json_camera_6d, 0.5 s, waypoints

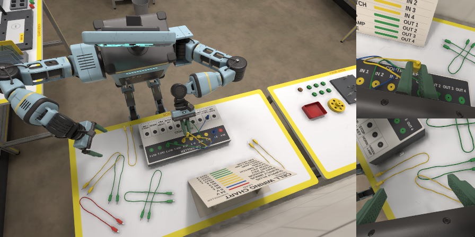R -353 112 867, 41 42 81, 0 89 -46, 110. L 44 67 932, 20 95 24, -95 25 -20, 12. Base. Camera 1056, 7 -46 -88
{"right": {"position": [-0.353, 0.112, 0.867], "rotation": [0.912, -0.190, -0.362, 0.000, 0.886, -0.463], "gripper": 0.110}, "left": {"position": [0.044, 0.067, 0.932], "rotation": [0.254, 0.191, -0.948, -0.946, 0.254, -0.203], "gripper": 0.012}, "base": [0.000, 0.000, 0.000]}

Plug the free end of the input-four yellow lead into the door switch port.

{"right": {"position": [-0.353, 0.112, 0.868], "rotation": [0.913, -0.190, -0.362, 0.001, 0.886, -0.463], "gripper": 0.110}, "left": {"position": [0.044, 0.067, 0.932], "rotation": [0.256, 0.190, -0.948, -0.946, 0.253, -0.205], "gripper": 0.000}, "base": [-0.012, 0.015, 0.000]}
